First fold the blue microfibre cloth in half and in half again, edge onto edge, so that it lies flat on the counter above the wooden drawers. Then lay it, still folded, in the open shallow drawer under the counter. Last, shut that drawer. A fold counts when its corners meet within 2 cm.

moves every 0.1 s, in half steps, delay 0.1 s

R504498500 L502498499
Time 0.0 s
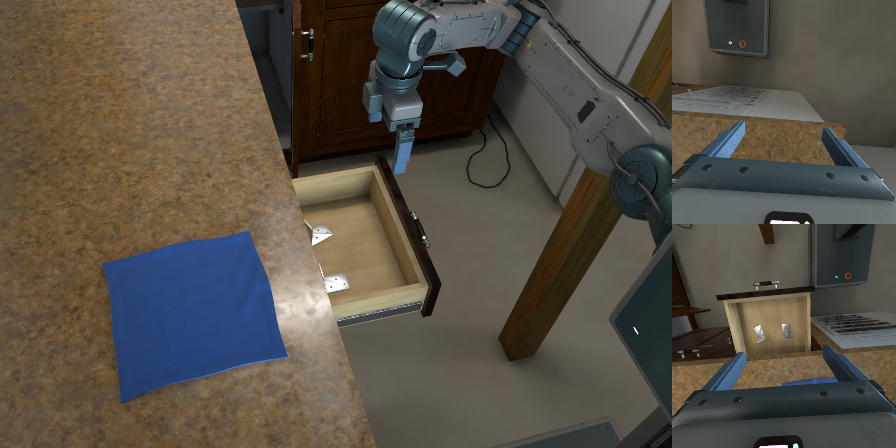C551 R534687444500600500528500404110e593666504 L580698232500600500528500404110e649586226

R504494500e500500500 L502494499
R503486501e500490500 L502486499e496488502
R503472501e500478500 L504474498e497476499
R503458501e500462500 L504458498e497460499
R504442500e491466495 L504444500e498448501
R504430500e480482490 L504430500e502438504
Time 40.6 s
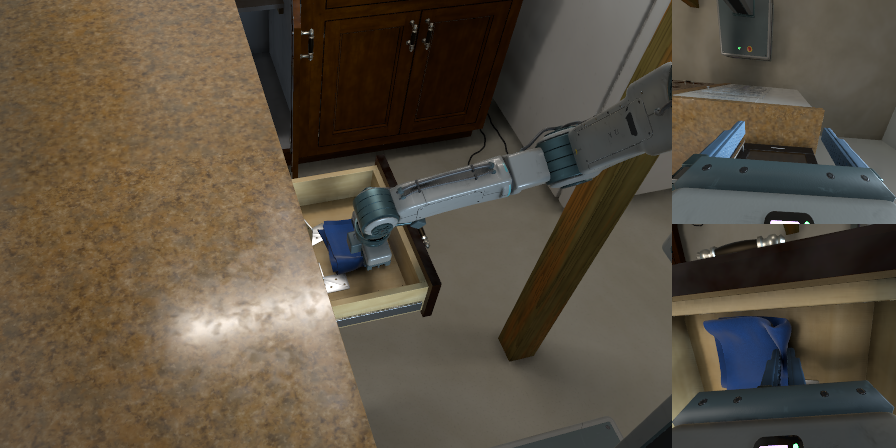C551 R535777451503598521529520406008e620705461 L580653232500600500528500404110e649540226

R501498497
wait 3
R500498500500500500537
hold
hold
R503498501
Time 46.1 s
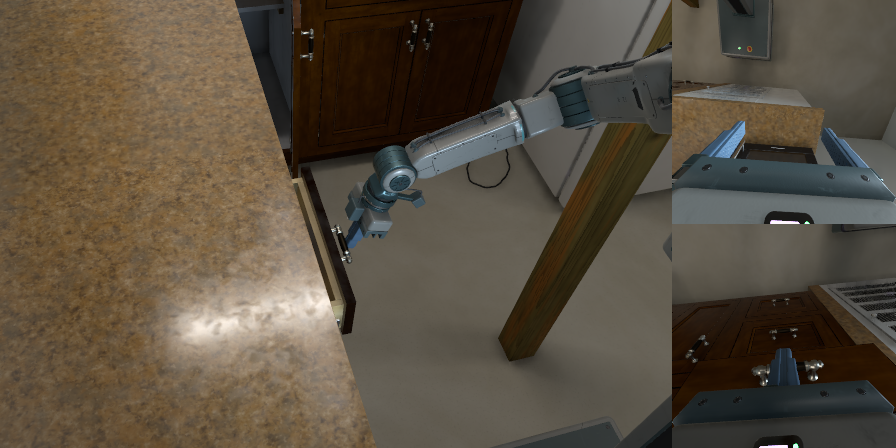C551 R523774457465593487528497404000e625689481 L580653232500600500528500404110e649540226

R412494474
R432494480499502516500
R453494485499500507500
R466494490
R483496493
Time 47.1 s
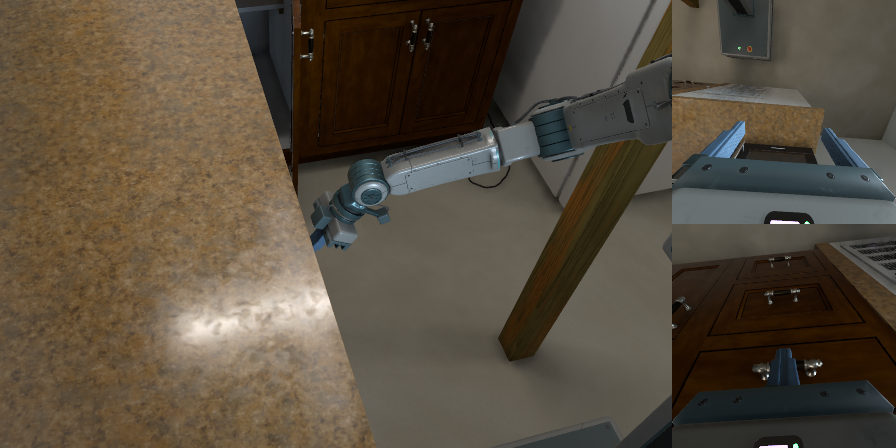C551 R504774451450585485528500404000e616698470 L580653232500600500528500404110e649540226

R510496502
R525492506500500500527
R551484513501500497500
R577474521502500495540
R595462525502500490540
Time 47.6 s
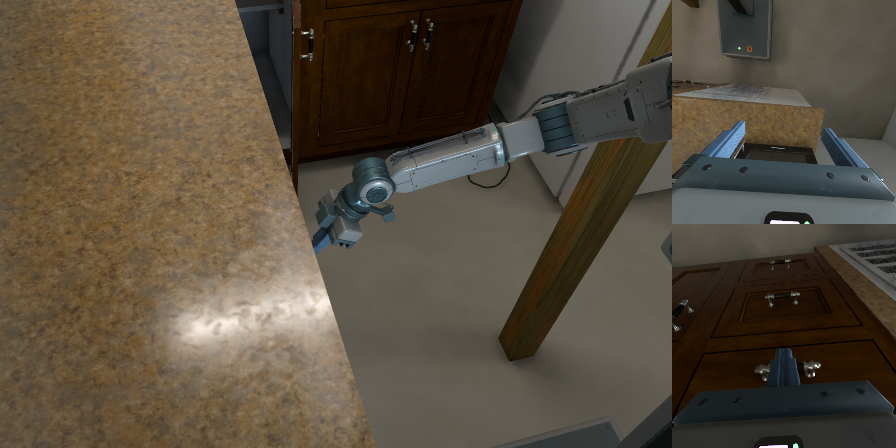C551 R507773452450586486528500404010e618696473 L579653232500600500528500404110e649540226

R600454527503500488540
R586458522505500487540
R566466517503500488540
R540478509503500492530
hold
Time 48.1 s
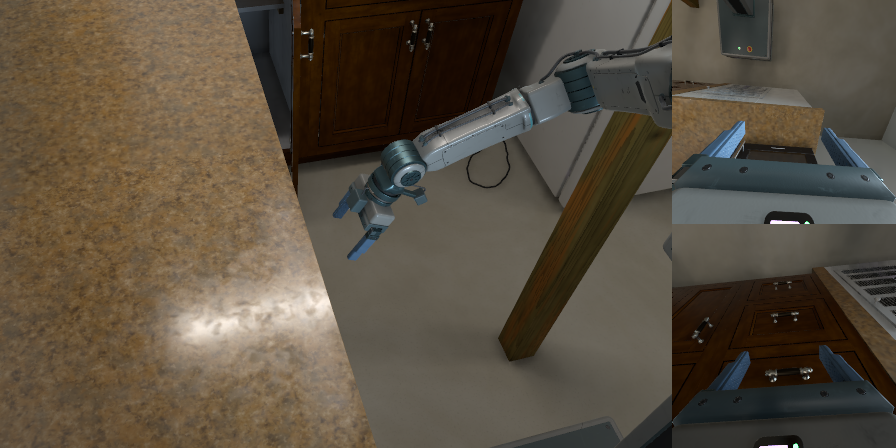C551 R523766457457589488527500404108e627683487 L580653232500600500528500404110e649540226

hold
R504496500
hold
hold
hold
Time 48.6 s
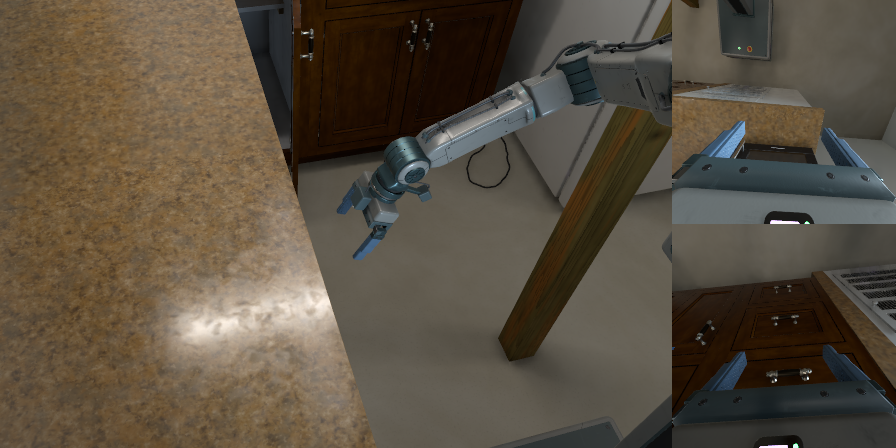C551 R525765458458590488527500404110e628680489 L580653232500600500528500404110e649540226

hold
hold
hold
hold
hold
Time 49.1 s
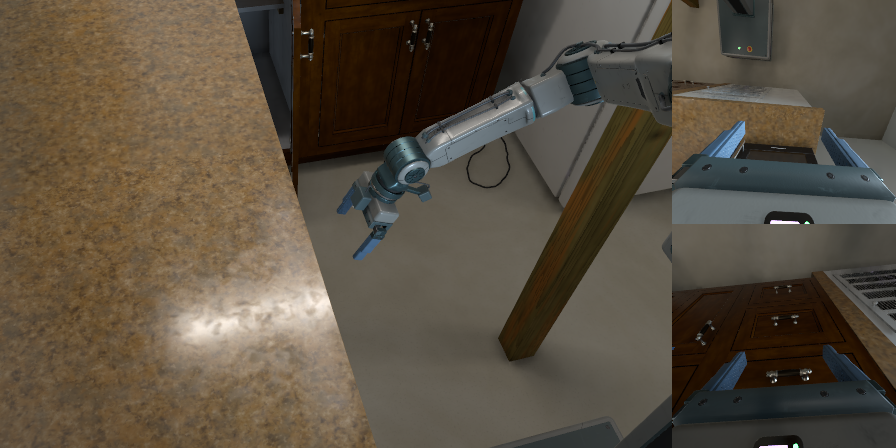C551 R525765458458590488527500404110e628680489 L580653232500600500528500404110e649540226

hold
hold
hold
hold
hold
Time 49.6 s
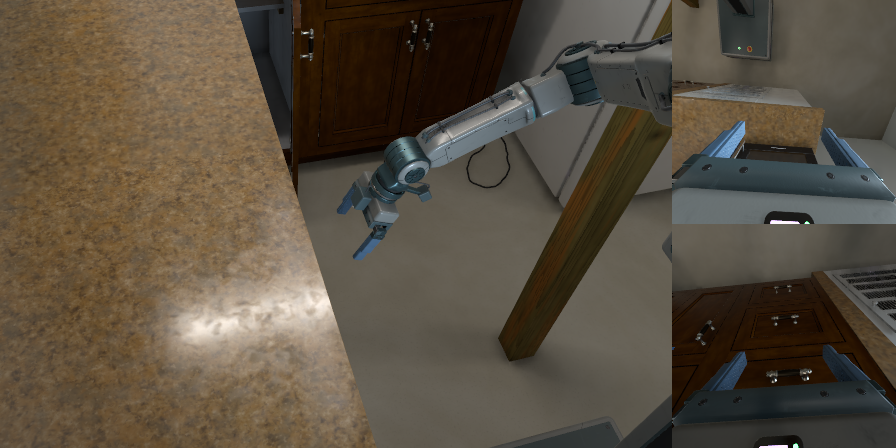C551 R525765458458590488527500404110e628680489 L580653232500600500528500404110e649540226

done
